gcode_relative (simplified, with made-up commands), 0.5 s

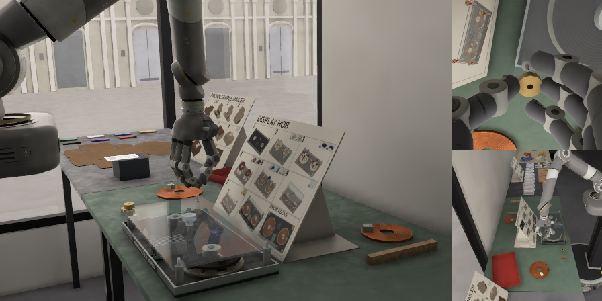R 508 273 965, 0 0 -100, -97 -24 0, 21, tips 0 -20 175, 30 12 176, 0 25 179, -30 10 176. Base. Camera 143 -1006 1292, 33 93 -19, 94 -34 -4

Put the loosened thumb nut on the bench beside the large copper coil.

G91 G1 X-6.8 Y34.6 Z-16.9 A-0.3 B-0.1 C-47.3 S6.2
M100 (thumb) 0.0 -5.8 1.5
M100 (index) 0.0 2.2 1.0
M100 (middle) 0.0 4.5 1.4
M100 (ring) 0.0 3.3 1.0
